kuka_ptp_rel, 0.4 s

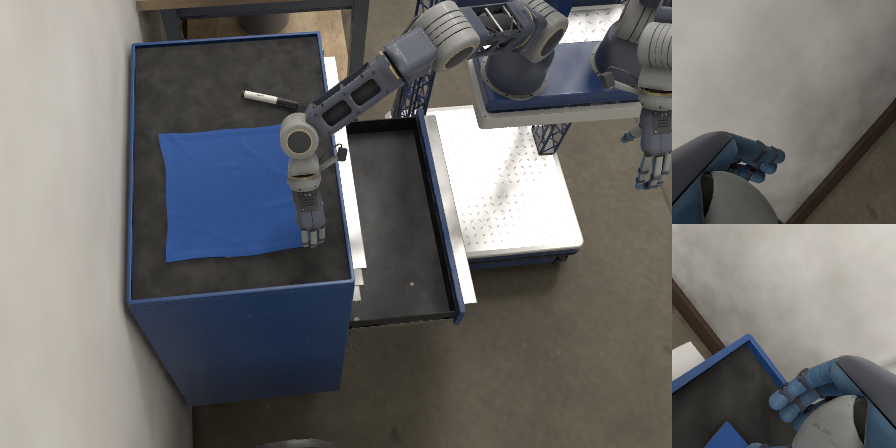R joints 54 54 -15 66 57 59 -96, 589 -654 450, 0 0 -100, 100 6 0, 30, tips 12 18 104, 18 60 105, 3 61 105, -10 61 102. L joints -33 3 -1 108 -30 41 50, 616 -73 663, 0 0 -100, -100 0 0, 81, tips 13 10 103, 18 -89 104, 3 -89 105, -11 -90 102. Torso joints 605. Camera 1254 -731 1745, -46 8 -88, 12 99 3

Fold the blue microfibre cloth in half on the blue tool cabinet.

R: PTP_REL {A1 0.00, A2 0.85, A3 0.02, A4 -1.38, A5 -0.13, A6 0.22, A7 0.62}
R: GRIP(29.5)
